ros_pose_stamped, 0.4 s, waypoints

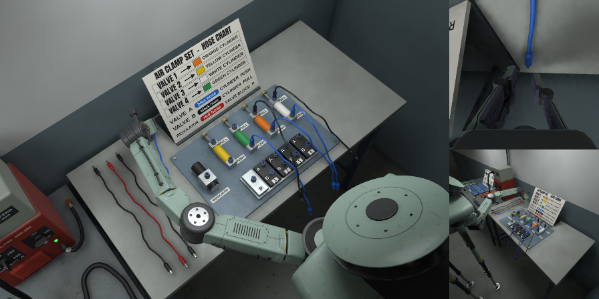R 992 45 909, 47 -43 -77, 42 88 -23, 25. Base. Camera 134 390 2236, 38 -31 -87, -69 -72 -5
pose: {position: {x: 0.9919, y: 0.0455, z: 0.9087}, orientation: {x: 0.169, y: 0.926, z: -0.177, w: 0.287}}
gripper: {position: 0.0248}
base: {forward: 0.0000, left: 0.0000, turn_left: 0.000}

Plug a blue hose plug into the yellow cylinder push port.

pose: {position: {x: 0.9924, y: 0.0446, z: 0.8746}, orientation: {x: 0.165, y: 0.927, z: -0.175, w: 0.290}}
base: {forward: 0.0000, left: -0.0002, turn_left: 0.000}
